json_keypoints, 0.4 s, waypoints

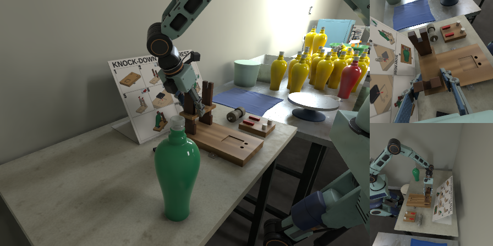R 499 -206 116, -23 -49 -84, -91 42 1, 57. Base. Camera 346 504 420, 22 -87 -45, -97 -26 2
{"arm": {"points": [526.6, -147.2, 217.5, 533.3, -221.7, 116.2, 463.9, -189.3, 116.7]}, "base": [0.0, 0.0, 0.000]}

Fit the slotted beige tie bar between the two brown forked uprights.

{"arm": {"points": [526.0, -148.5, 190.4, 528.9, -219.9, 88.3, 468.3, -191.2, 88.5]}, "base": [0.3, 0.2, 0.000]}
